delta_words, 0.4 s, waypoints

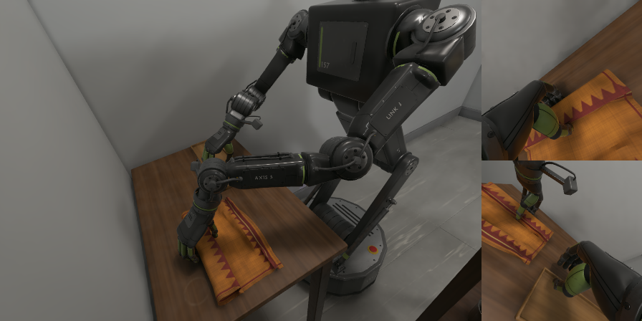R -134 463 589, -12 99 -8, -83 -14 -54, 28, tips 15 25 124, 21 68 125, 4 68 125, -13 69 121, -27 71 109. L -177 522 352, 13 99 7, 86 -15 48, 50, tips 15 -14 125, 21 -80 126, 4 -79 125, -12 -79 121, -27 -80 110. Base. Camera 549, -8 60 80, 99 14 0

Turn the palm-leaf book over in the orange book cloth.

R right 0 ccw 1 close 1t500500500i500500500m500500500r500500500l500500500 L right 0 close 20t500484498i500507499m500505499r500507500l500506499 B500500500
